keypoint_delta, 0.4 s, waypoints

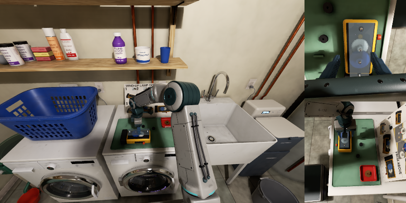R -94 610 554, 0 100 0, 13 0 -99, 68. Base. Camera 716, 0 57 82, 100 0 0

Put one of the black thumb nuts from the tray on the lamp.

R515509578460501485538501515 B500500500
